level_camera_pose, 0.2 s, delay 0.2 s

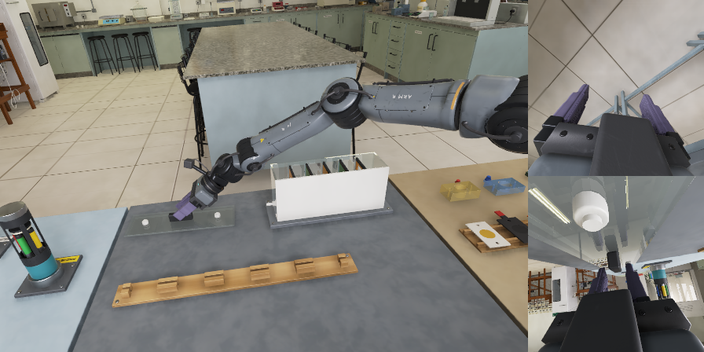R -290 570 797, -79 61 -6, 8 1 -100, 35. L 219 604 -22, 0 100 0, -70 0 71, 94. Base. Camera 1415, -3 50 86, 100 7 0
R428643449421561494508501400035 L555651245500600500430500571094 B500500500

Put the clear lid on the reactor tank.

R428643449421561494508501400000 L555651244
